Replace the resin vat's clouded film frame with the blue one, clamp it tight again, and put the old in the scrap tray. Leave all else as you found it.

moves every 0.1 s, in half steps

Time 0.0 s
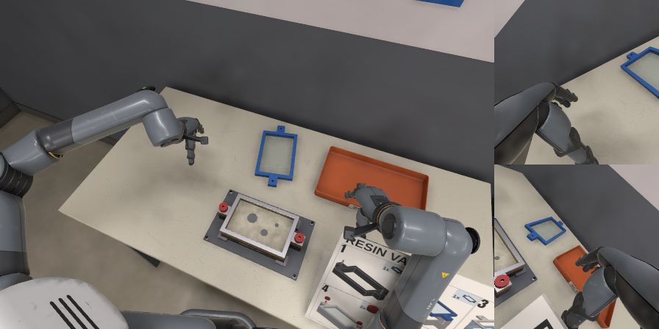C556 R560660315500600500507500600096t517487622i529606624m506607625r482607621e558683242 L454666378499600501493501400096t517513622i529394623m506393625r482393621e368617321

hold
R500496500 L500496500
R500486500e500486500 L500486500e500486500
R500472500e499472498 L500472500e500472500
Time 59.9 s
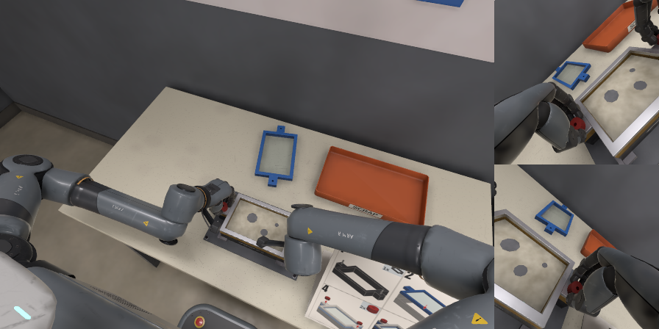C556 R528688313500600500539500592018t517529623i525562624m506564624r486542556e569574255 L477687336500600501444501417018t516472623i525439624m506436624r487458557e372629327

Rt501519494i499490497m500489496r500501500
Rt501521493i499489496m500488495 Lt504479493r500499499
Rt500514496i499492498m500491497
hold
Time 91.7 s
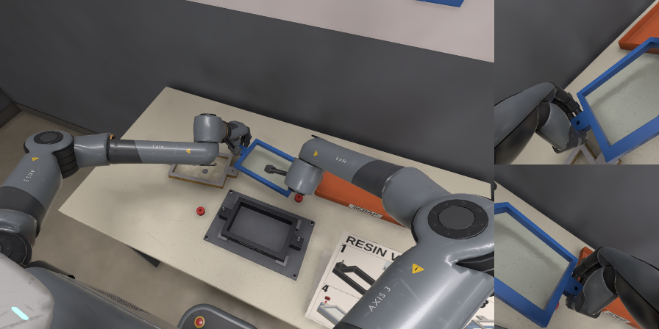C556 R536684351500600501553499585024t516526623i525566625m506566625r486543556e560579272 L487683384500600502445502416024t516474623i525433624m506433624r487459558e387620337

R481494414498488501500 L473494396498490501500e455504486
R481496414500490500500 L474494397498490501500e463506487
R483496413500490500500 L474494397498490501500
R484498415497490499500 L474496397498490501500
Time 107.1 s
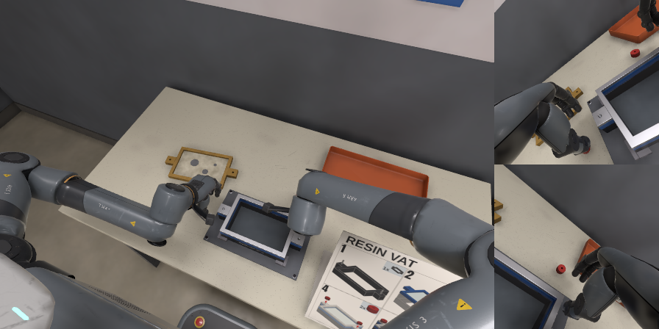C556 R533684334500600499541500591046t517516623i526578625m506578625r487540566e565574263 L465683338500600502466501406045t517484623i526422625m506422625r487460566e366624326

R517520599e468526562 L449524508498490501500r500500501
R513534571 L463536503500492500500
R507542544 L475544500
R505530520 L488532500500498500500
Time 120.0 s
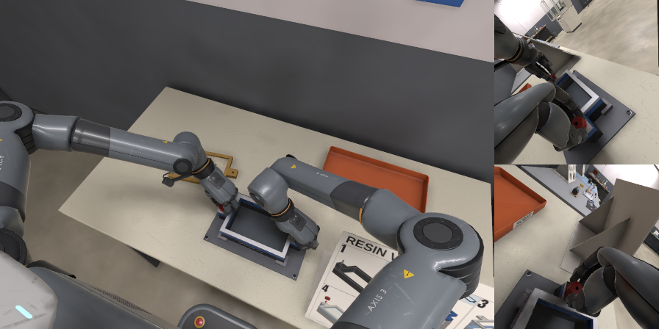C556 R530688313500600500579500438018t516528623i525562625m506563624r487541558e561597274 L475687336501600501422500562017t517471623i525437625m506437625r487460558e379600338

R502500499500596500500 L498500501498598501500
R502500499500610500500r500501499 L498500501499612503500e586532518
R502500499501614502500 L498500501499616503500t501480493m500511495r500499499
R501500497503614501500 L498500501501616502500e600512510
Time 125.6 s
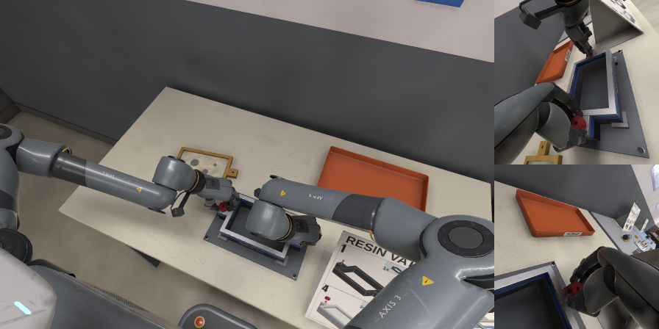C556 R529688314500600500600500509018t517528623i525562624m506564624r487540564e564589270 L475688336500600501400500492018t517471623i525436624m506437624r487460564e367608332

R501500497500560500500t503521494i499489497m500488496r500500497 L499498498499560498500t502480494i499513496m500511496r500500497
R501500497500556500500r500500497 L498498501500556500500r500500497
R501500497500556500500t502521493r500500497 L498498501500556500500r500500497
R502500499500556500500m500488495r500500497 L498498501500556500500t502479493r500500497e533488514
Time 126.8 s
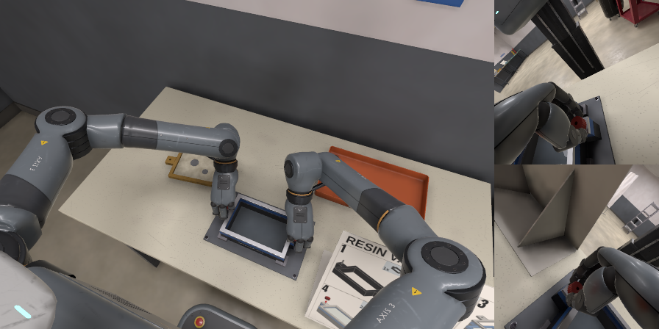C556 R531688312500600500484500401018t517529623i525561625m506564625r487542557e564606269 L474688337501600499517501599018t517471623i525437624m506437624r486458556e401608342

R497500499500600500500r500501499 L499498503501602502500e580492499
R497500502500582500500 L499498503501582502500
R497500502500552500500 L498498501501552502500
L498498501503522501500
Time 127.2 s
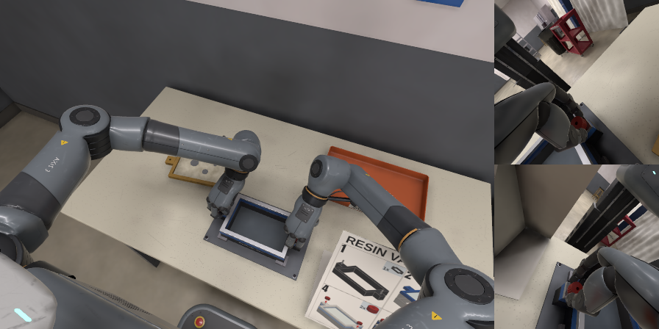C556 R531688312500600499437499422017t517529623i525561625m506564625r486543556e569609260 L474688337500600498563501578018t517471623i525437624m506437624r486458556e413607341

R497500502503502501500
Lt502483495i499510497m500508497r500499500
Lt501486496i499508497m500507497
hold
Li499509498
R498500501 L498498504
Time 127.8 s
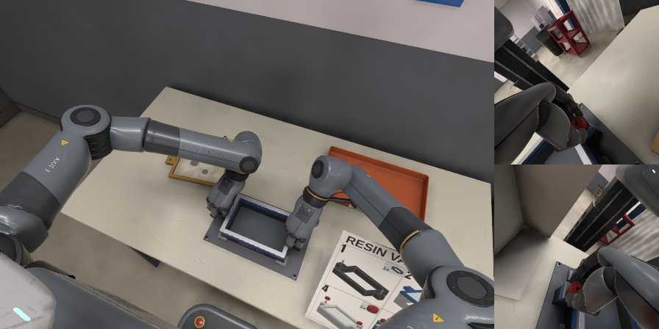C556 R531688312500600500437500422017t517529623i525561625m506564625r486543556e569609260 L474688337500600499564501577018t517472623i525436624m506437624r486457556e414607341

hold
Lt502485496i499509497
Lt503483495i499510497m500509497
Lt503480494i499511496m500510496
Rt501514496i500493498m500492497 Lt502487497i499507498m500507498
R498498501500496500500t500503499i500498499m500498499 L498498504500498500500t500497499i500502499m500501499
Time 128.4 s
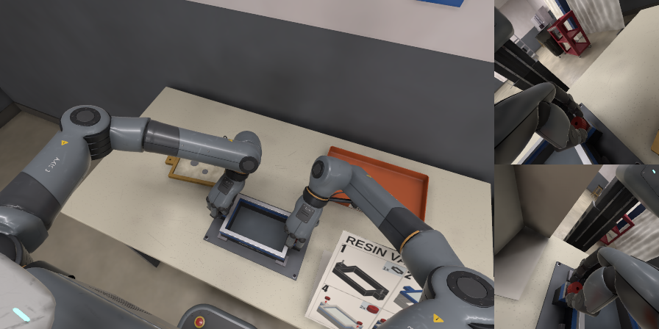C556 R531688312500600500437500422018t517528623i525561625m506564625r486543556e570609259 L474688337500600499564501577018t516472623i525437625m506437625r486457556e413607341

R498498501500494500500t500499500i500501500m500501500 L498496504500496500500t500501500i500499500m500499500e501492502
R498498501499490498500t500499500i500501500m500501500 L498496504500492500500t500501500i500498500m500498500
R498498501502476499500t500499500i500502500m500502500 L498496501500476500500t500502500i500498500m500498500
R498500501502436499500t500498500i500502500m500502500 L497498499500436500500t500503500i500498500m500498499
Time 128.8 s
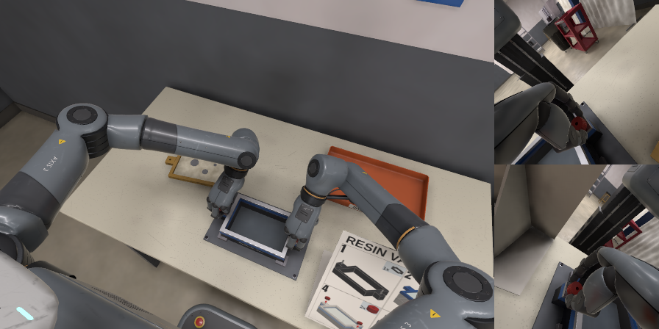C556 R531688312500600501450500414023t517526623i525564625m506566625r486543556e569608261 L474687337500600499551500586023t516474623i525434625m506434625r486457556e412606342

R498500501500400500500t500493500i501509500m500507500r500499503 L496500500500402500500t500507500i501493500m500493499r500501502e436498504
R498498504499386498500t500486500i501514500m500512500r500498506 L497500502500388500500t501511500i501488500m500488500r500501505
R499498503499384498500t500491500r500497507 L497500499499384498500t501508500m500490500r500501505e403488495
R501498502499382498500r500499506 L500500496499382498500r500501505
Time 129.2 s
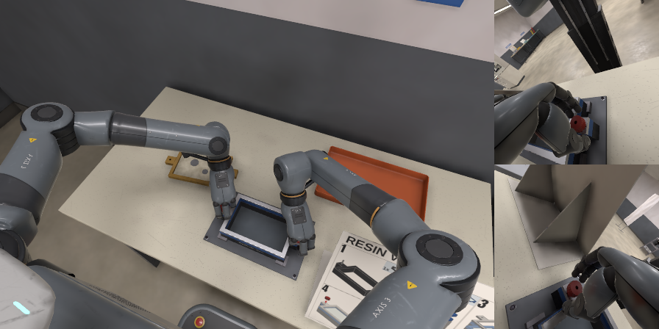C556 R530688313499600500531500405046t517515623i526577625m506578625r487540563e563605271 L474687337501600500470500595044t517483623i526423625m506422624r487458561e396605342

R502498499499384498500m500501500r500500504 L502500495499384498500r500501505e408476483
R502498499501394497500r500500503 L501500497499394498500r500501504
R500500500501400497500r500500502 L502500499502400499500r500501503e445452485
R498502501500416500500 L501500497501416497500
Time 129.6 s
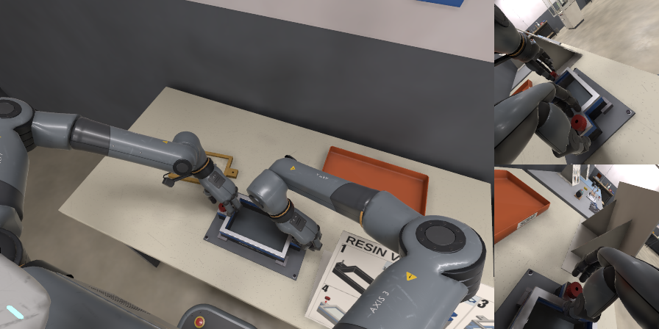C556 R530688314500600500589500454047t517515623i526578625m506578625r487540566e561597274 L474687337500600501412499547046t517484623i526422625m506422624r487460566e380598338

R500500500500436500500 L501498497500436496500e478466489
R500498500500446500500e503472494 L502500496499444498500e471496489
R500498500499446498500e497480499 L503498494499446498500e454548480
R498498501500440500500 L500500496499440498500
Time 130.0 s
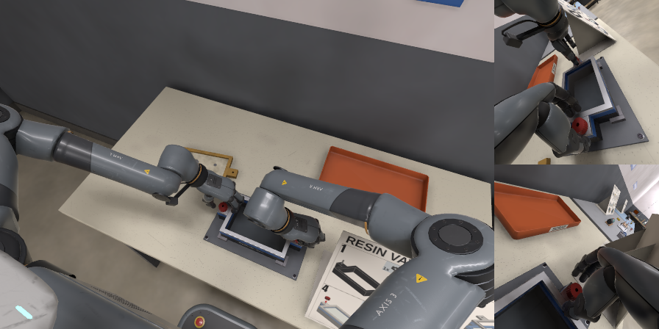C556 R530688314500600500600500496047t517515623i526578625m506578625r487540566e562592272 L475687336500600500400500506046t517484623i526422625m506422624r487460566e373598335

R496500498500430500500 L497502499502428499500
R497498499502422499500 L500500500502420499500
R500500500500412500500e520458459 L503500501502410499500
R501500497500398500500 L504502502502396499500
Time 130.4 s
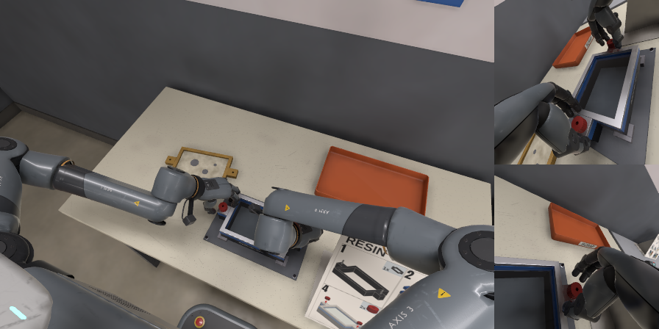C556 R529688313500600500582500557047t517515623i526578625m506578625r487540566e566585265 L475687336500600500416500446046t517484623i526422625m506422624r487460566e366615329

R499500498501402502500 L504500502502398499500
R499500498501420502500 L503500501503416501500
R499500498500450500500 L500502500503448501500
R500500500500480500500
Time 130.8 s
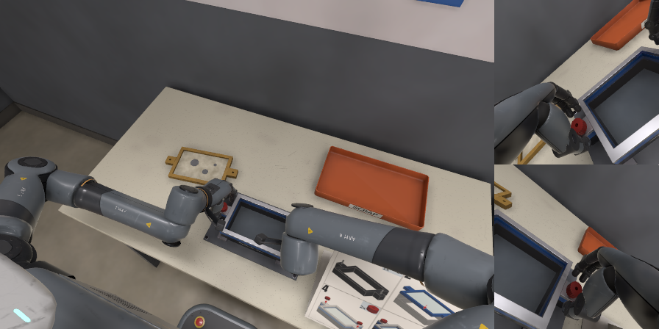C556 R529688312501600500544500590047t517515623i526578625m506578625r487540566e571578254 L476687336500600501454501411046t517484623i526422625m506422624r487460566e373630327

L498502501501496502500
hold
hold
hold
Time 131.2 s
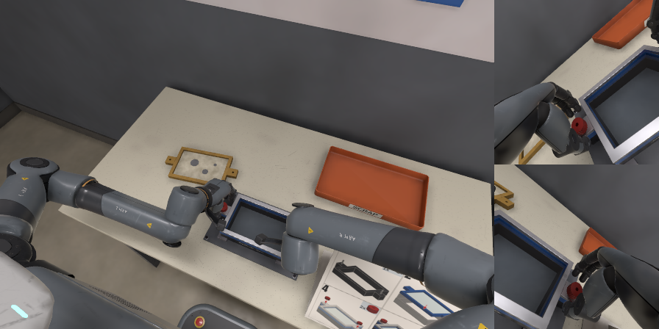C556 R528688313500600500544500590047t517515623i526578625m506578625r487540566e571578253 L476687337500600501454501411046t517484623i526422625m506422624r487460566e374631327

hold
hold
L499502498
hold
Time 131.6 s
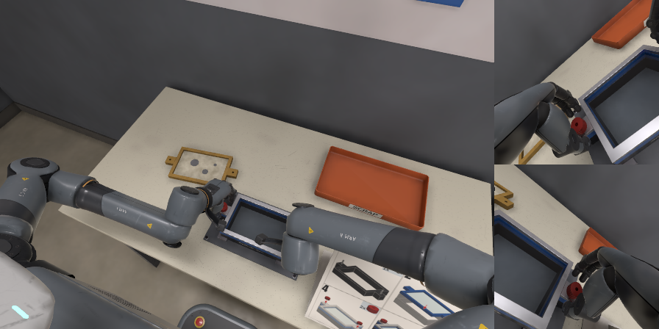C556 R528688313500600500544500590047t517515623i526578625m506578625r487540566e571578253 L476688336500600501454501411046t517484623i526422625m506422624r487460566e374631327

hold
R500500500500502500500t500501500i500499500m500498499 L500500500500502500500t500499500i500502500m500501500
R500500500500504500500t500507501i499493500m500493500 L500500500500504500500t500493500i499507500m500506500
R500500500500506500500t500512500i499488500m500488500 L500500500500506500500t500488500i499512499m500512500
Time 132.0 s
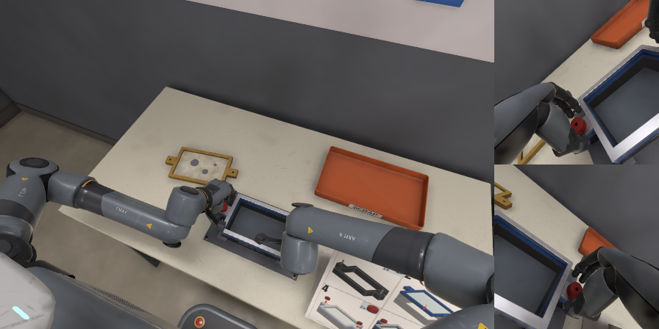C556 R528688313500600500546500589039t517519624i526574625m506574625r487540566e571578253 L476688336500600501453501412038t517481623i526426625m506425624r487460566e374631327

R500500500500516500500t500512500i499488500m500488500 L499500498500516500500t500489500i499513499m500512500
R500500500500554500500t500511500i499492500m500494500e487516542 L499500498500554500500t500490500i499508500m500511500e466452505
R500500500500594500500t499500500i499494500m500494500 L499500498500594500500t500499500m500505500
R499500503500608500500t500501499i500499499m500499499 L497500502498608501500t500502500i500499500m500500499
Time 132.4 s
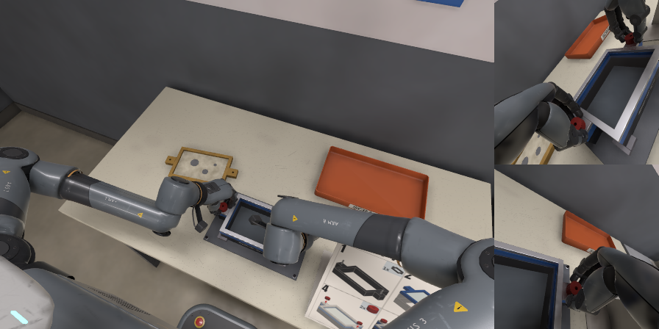C556 R529688313500600500582500557022t516526624i525564625m506564625r487540566e568582261 L476688336499600502417500445021t517473624i525436625m506435625r487460566e368622328

R502502503499606498500t502510497i500495498m500495497r500500498 L497500502497608499500t500493498i500503499m500504498r500500499
R502502499499588498500t503519494i499492497m500491495r500500497 L497500499499588498500t501483495i499507498m500507497r500500497e512414525
R501500497500570500500t503521493i499491497m500489496e481526531 L500498500499570498500t502478493i499511497m500510496
R502500499500560500500t502521493i499490497m500488496r500500497 L500498500497558499500r500500497
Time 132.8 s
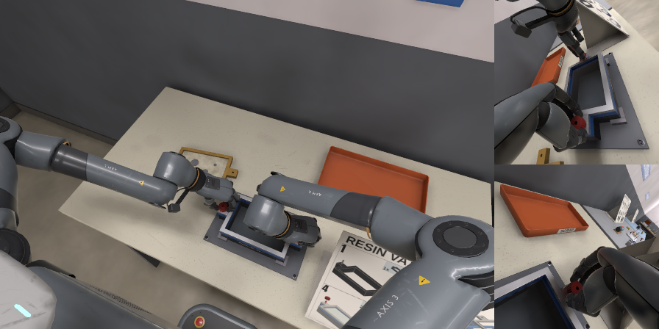C556 R529688314500600500600500498018t517529623i525563624m506564624r487540564e563591271 L475688336501600501400501503018t518471623i525436624m506437624r487460564e369604333

R502498499500556500500t502520494r500500497 L500498500498556501500t501479493i499512496m500510496r500500497
R502498499500556500500 L498498501500556500500r500500497
R502500499500558500500r500500497 L500498500501558502500r500500497e530496513
R502500499500558500500 L500498500501560502500r500500497e513540507
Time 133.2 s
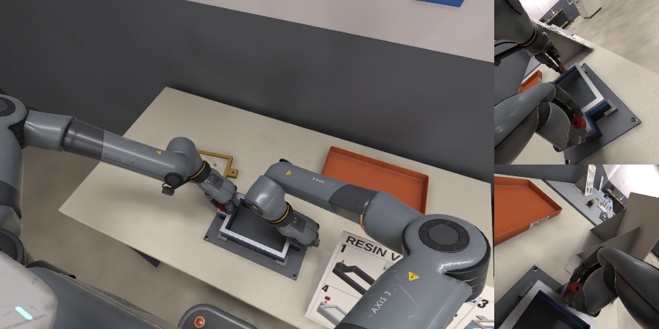C556 R530688313500600500590500456018t516528623i525562624m506563624r487540560e561596274 L475688336501600501410500544017t517471623i525436624m506437624r487460560e378595337

R502500499500560500500 L499498498498562501500e515552506
R502500499500578500500t502521493r500501498 L498500501498580501500r500499498
R502500499500600500500 L500500500500602500500
R501500497501610502500 L500498500500612500500
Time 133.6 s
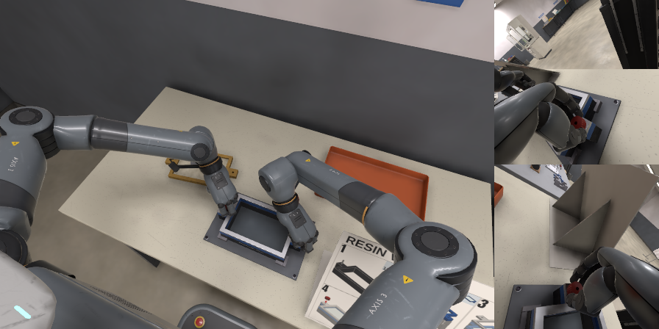C556 R530688313500600500546500411018t516528623i525562624m506564624r487541558e561602273 L474688336502600500455501589017t517471623i525437624m506437624r487459558e386605340

R499502498501614502500r500501499 L498498501499616503500m500511496r500499499e597520514
R499502498500616500500 L498498501501618502500
R499500498500614500500 L500498500501616502500e593500502
R499500498502598499500 L498498501501600502500e581486500
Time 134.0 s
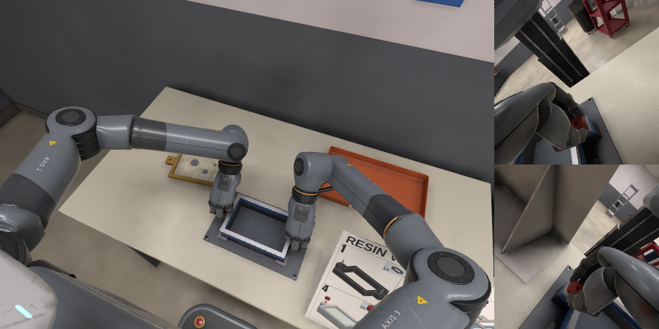C556 R531688312500600499462499407018t516529623i525562624m506564625r487542557e566609266 L474688337501600498538501592017t517471623i525437624m506437624r487458557e405609342

R499500498503580501500 L501498502501580502500
R497500499501548502500 L501498502503548501500
L498498501503520501500
R498500501
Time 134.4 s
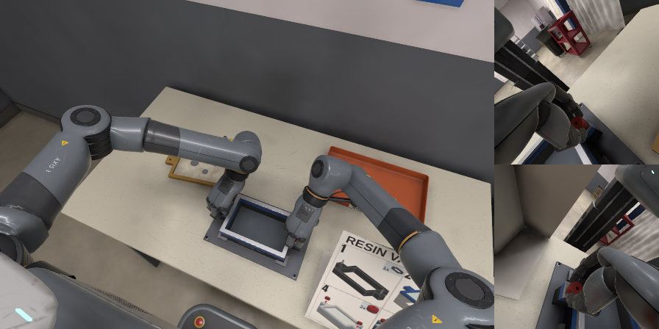C556 R531688312500600499437499422018t516529623i525562624m506564625r487542557e569610259 L474688337501600498564501577017t517471623i525437624m506437624r487458557e413607341

hold
R499500498t502517495i499491497m500490496r500501499 L500498500t502482494i499509497m500509496r500499500
R499500498502498499500t501507498i500496499m500496498 L500498500501498502500t501493498i500504499m500504499
R498498501502496499500t500499500i500501500m500501500r500499500 L498496501500496500500t500501500i500499500m500499500r500501500
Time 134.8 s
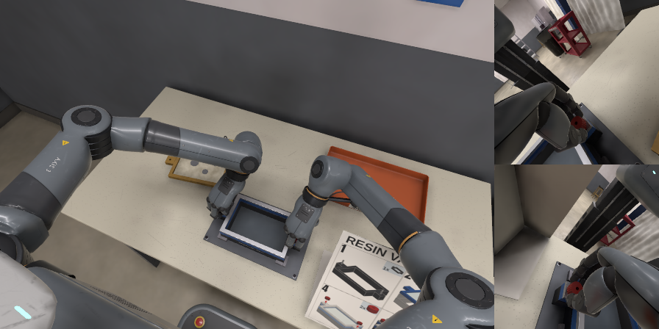C556 R531688312500600500438500422019t516528623i525562624m506564624r486543556e570610259 L474688337500600499563501577019t517472623i525436624m506437624r486457557e414607341

R500498500500494500500r500499501 L498496501500494500500t500501500i500499500r500501500
R500498500500488500500t500499500i500502500m500502500 L500496500500488500500t500501500i500498500m500498500
R500498500500454500500t500498500i500502500m500502500 L500498500500454500500t500502500i500498500m500498500e474494503
R500498500500412500500t500496500i500505500m500505500 L499498498502412499500t500504500i500496500m500496500
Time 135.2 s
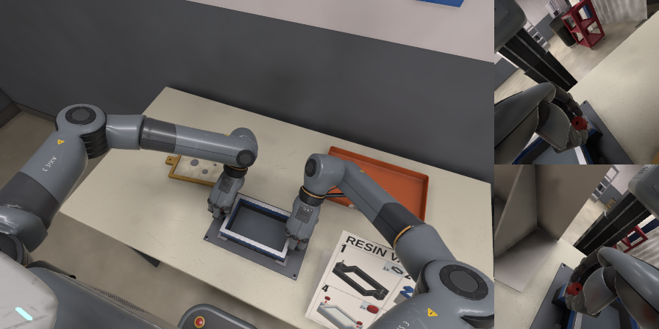C556 R531688312499600500460500408024t516526623i525565624m506567625r487542557e568609262 L475687337500600499541501591024t517474623i525433624m506434625r487458557e411607342

R498498504501390497500t500489500i501511500m500511500r500499504 L497500499500390500500t500510500i501489500m500490500r500501505e419496502
R498500504501384497500i501511500m500511499r500499505 L495500498499386498500t500510500i501488500m500489500
R497498502499382498500i501508500m500507499r500499505 L497500499499382498500i501492500r500501505e399480493
R498498501499384498500m500502500r500499505e481462531 L499500498499382498500r500501505
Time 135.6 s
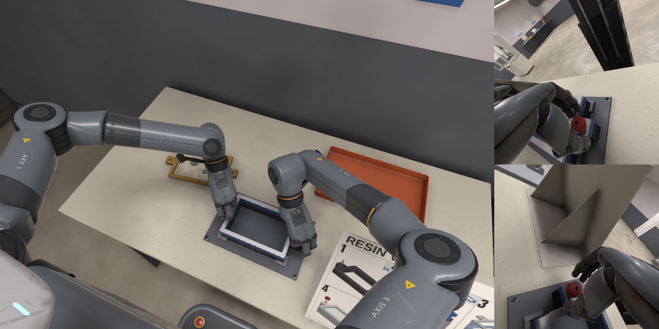C556 R530688313500600500543500410045t516516623i526577624m506578624r487541563e563605271 L474688337500600500458500591045t517484623i526422624m506422625r487459562e393604341

R500498500500390500500r500499504 L501498497499390498500r500500505
R500498500500398500500r500500503 L501500497502400499500r500500503
R500500500499410498500 L501502497500410500500e452456484
R500500500501428497500 L502498496501426497500
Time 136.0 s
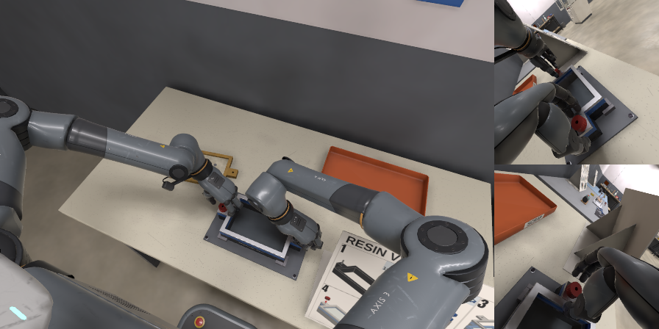C556 R530688313500600500592500461046t516515623i526577624m506578624r487540566e562597273 L475687336499600501409499541046t517485623i526422624m506422625r487460566e379597338

R500500500500442500500 L502498496500440496500r500500501
R500500500500446500500 L502500495498446497500e458534482
R498498501500444500500e504490491 L502502495499444498500e449570474
R498498501500436500500e513470479 L499502498502434499500
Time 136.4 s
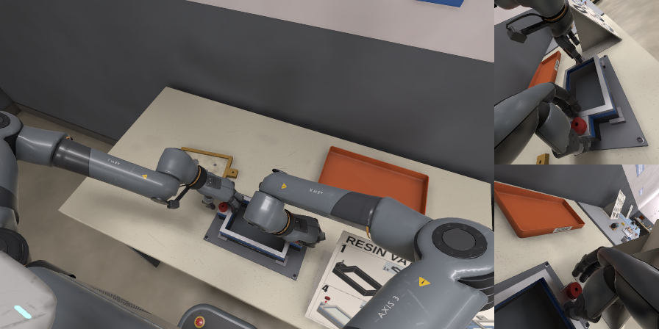C556 R529688314500600499600500504046t516515623i526577624m506578624r487540566e563592271 L475687336500600500400500499046t517485623i526422624m506422625r487460567e371601334

R498498501501426502500 L500500500502424499500
R499500498500416500500 L502500499502414499500
R501500497500402500500 L504500500502400499500
R501502497501398502500 L504502500502396499500e529588486
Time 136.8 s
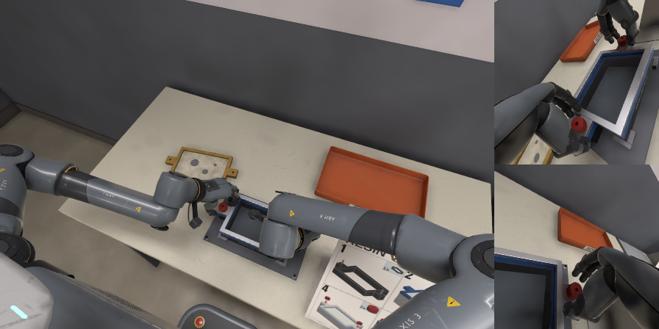C556 R529688313500600499575500566046t516515623i526577624m506578625r487540566e568584262 L476688336500600500424500436046t517485623i526422624m506422625r487460567e367620328

R499502498501412502500 L503502501503410498500
R499500498500436500500e512474456 L501502502503434501500
R500500500500470500500 L500502500501468502500
hold
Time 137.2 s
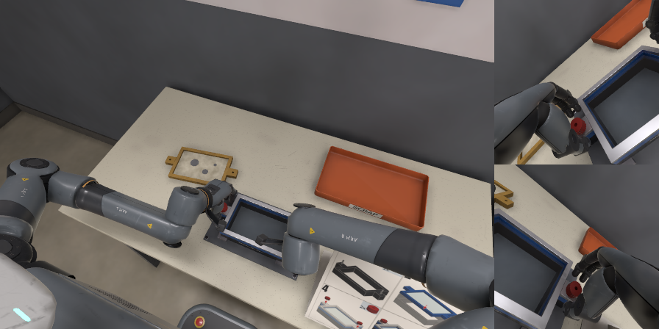C556 R529688313500600500544500590046t516515623i526577624m506578624r487540566e571579253 L476688336500600501454501411046t517485623i526422624m506422625r487460567e374631327

hold
hold
Rt500505500i500496500m500496500 Lt500496500i500504500m500505500
R500500500501504502500t500510500i499491500m500490500 L500500500500502500500t500490500i499510500m500510500
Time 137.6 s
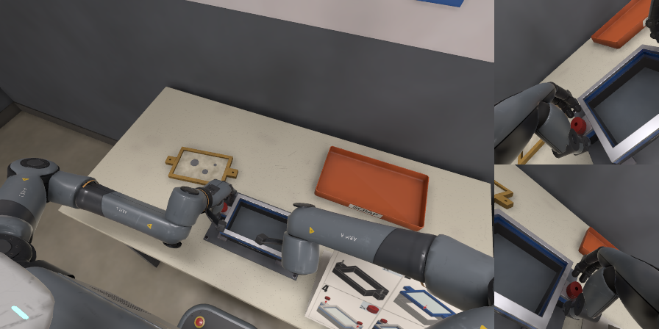C556 R529688313500600500545500589042t516517623i526575624m506576625r487540566e571579253 L476688336500600501454501411042t517483623i526424625m506425625r487460567e374631327

R500500500500508500500t500512500i499489500m500488500 L500500500500506500500t500488500i499512500m500512500
R500500500500516500500t500510500i499489500m500488500 L498500501500518500500t500490500i499512500m500512500
R501500502500554500500t501509500i500496500m500495500 L498500501500556500500t500491500i500505500m500505500
R501500502500594500500t501496500i500496500m500496500 L497500499500592500500t500504500i500505500m500504500e454424508
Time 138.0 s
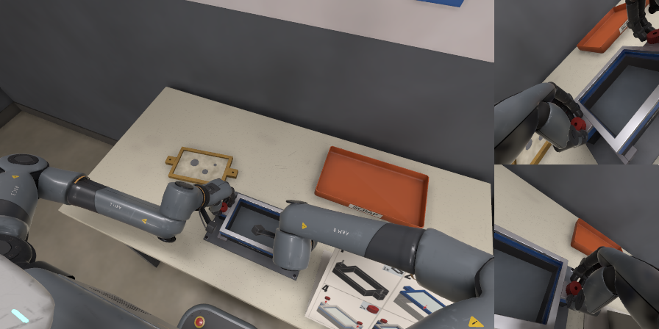C556 R529688313499600500569501573021t516527624i525565625m506564625r487540566e570581256 L476688336499600501430500429021t517473624i525436625m506436625r487460567e370627327

R500500504500608500500t501502499i500499500m500498499e469542575 L497500499500608500500t500495498i500503499m500503498r500500499
R500502504499606498500t502511497i500494498m500494497r500500498 L498502501497606499500t501486496i499507498m500508496r500500497
R502502499499590498500t502521494i499491497m500490495r500500497 L497502499497590499500t502478493i499510496m500510495
R501500497499570498500t502522494i499491497m500489495 L497500499499570498500r500500497
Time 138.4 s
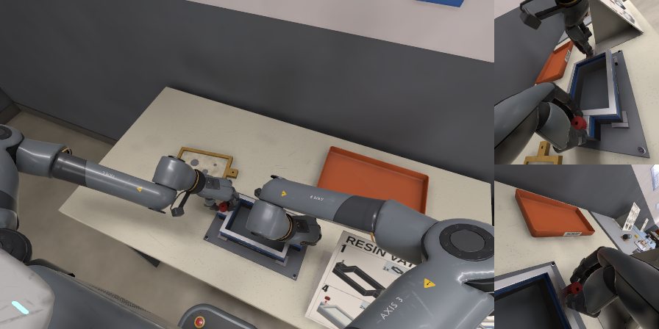C556 R529688314500600500600500509019t517528623i525562624m506564624r487540564e565590269 L475688336500600501400500492018t517472623i525436624m506438624r487460564e367608331

R501500497500560500500m500487495r500500497 L499500498500560500500t502479493i499512496m500511496r500500497
R502500499500558500500r500500497 L498498501500558500500t502480494r500500497
R502500499500558500500i499491497 L498500501500558500500r500500497
R502500499500558500500r500500497 L498500501500558500500r500500497e533494514
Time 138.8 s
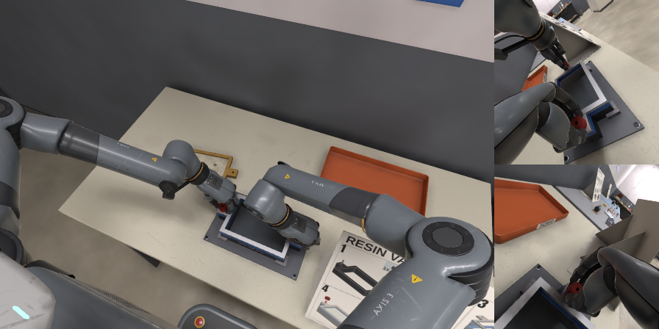C556 R530688314500600500594500465018t517528623i525561624m506563624r487540561e562596272 L475688336501600501406501535018t517471623i525436624m506438624r487460561e376595337

R501500497500558500500 L498500501499560503500
R499500498500560500500 L498500501499564503500t501480494r500499497e517552506
R500500500500578500500t502521493i499492498r500501498 L498500501498580501500
R499500498500602500500 L497500502498602501500
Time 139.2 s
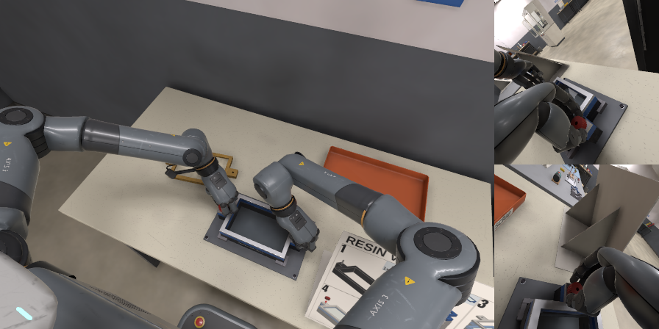C556 R530688313500600500562500421018t517528623i525561624m506564625r487541558e562602273 L474688336502600500439501579017t517471623i525436624m506438624r487459557e382604339

R499502498500612500500e506530487 L498500501501614502500r500499499e590526518
R501502497501614502500r500501499 L498500501501618502500
R499500498501614502500 L498500504501616502500e598512507
R497500499500614500500 L498500504501614502500e593502502
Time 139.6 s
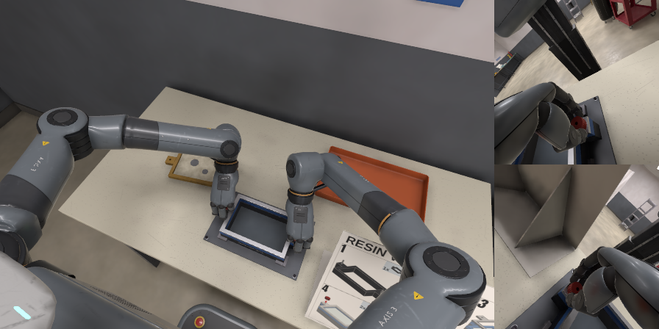C556 R531688312500600500480500402018t517529623i525562624m506564625r487542557e565608268 L474688336502600499521501598018t517471623i525437624m506438624r486458557e401609342

R497500499500596500500 L498500504501598502500e578488500
R497500499501576502500 L498498504501578502500
R498500501503544501500t501518495i499493497m500488495r500501499 L498500504501544502500t502482495i499510497m500510496r500499500
R498500501502516499500t501514496i500494498m500489496 L498500504501516502500t502487496i499508498m500508497
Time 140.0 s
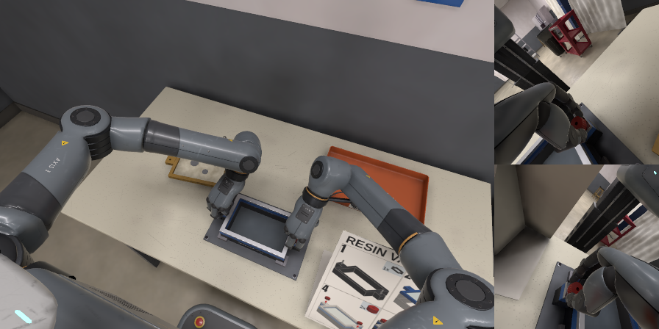C556 R531688312500600500437500422018t517528623i525561624m506564625r486543556e569610259 L474688337500600499563501577018t516472623i525437624m506438624r486457557e413607341

Rt501513496i500495498m500490496 Lt502484495i499509497m500509496
Lt502481494i499510497m500510496
Rt500512497m500492497 L499500503t502484496i499508498m500508497
R499500503500498500500t500505499i500498500m500497499 L499498503t501494499i500503499m500503499
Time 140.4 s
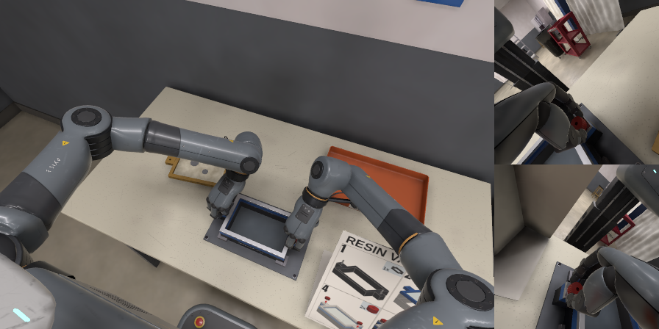C556 R531688312500600500437500422018t517528623i525562624m506564625r486543556e570610259 L474688337500600499564501577018t516472623i525437624m506438625r486457557e414607341

R499498503500496500500t500499500i500501500m500501500 L499496503500496500500t500501500i500499500m500499500
R499496503500492500500t500499500i500501500m500501500 L499496503500492500500t500501500i500499500m500499500
R499496503500486500500t500498500i500501500m500501500 L499498503502484499500t500502500i500498500m500499500
R499498503500450500500t500498500i500501500m500502500 L498498501502448499500t500502500i500498500m500498500e468496504
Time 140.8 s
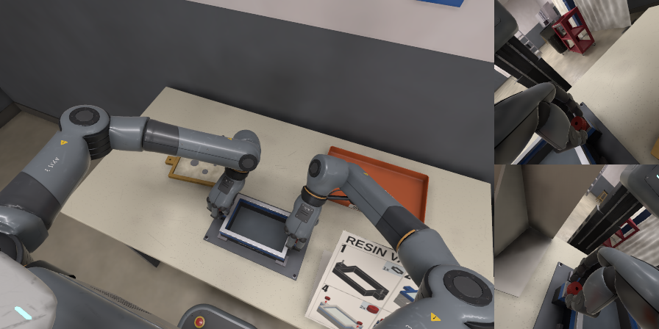C556 R531688312500600500446500416023t517526623i525564624m506567625r486543556e569610260 L474688337500600499556501583023t516474623i525434625m506435625r486457557e413607341

R499500503500408500500t500495500i500505500m500505499r500499501 L497498499499408498500t500505500i501495500m500495499r500501501
R499500503501388497500t500490500i501512500m500511499r500499505 L497498499499386498500t501510500i501489500m500487499r500501504e414496503
R498498504501384497500i501512500r500499505 L497500499499382498500i501489500m500488499r500503507
R498498501499384498500m500507500r500499505 L500498496499382498500i501493500m500492500r500502507e403484491
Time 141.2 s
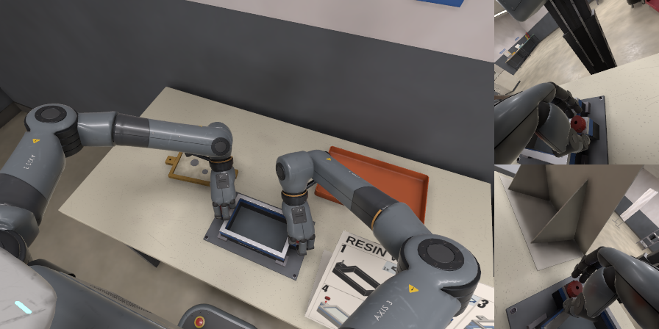C556 R530688314500600501525501403043t517517623i526576624m506577624r487542561e564607270 L474688337501600500478500597043t517483623i526423625m506422624r487459562e397606342

R499498498499386498500r500499505 L502498495499384498500m500498500r500501505
R502498499500392500500r500499505 L502498496499388498500r500500503e418470482
R500500500500398500500i500501500r500499504 L502500496499396498500r500500502
R498500501499412498500e500478500 L502498499499410498500e458450487
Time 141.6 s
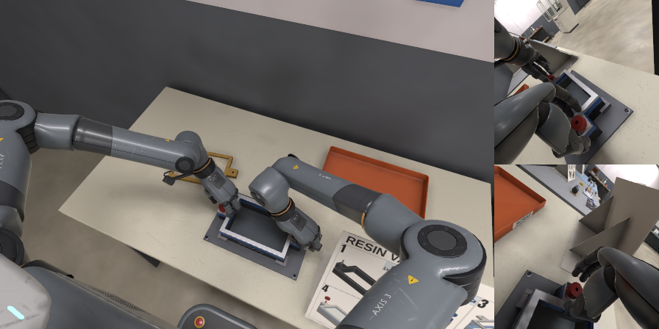C556 R530688314499600500587501450046t517516623i526578624m506578624r487540566e562599273 L474688336500600501415499553046t517484623i526422625m506422624r487460566e380600338

R498500501499430498500e504472495 L502498496499428498500
R500498500500440500500 L502498496500438496500
R499498498500444500500 L503498494500442496500e455536482
R499500498500442500500 L502498492498440497500
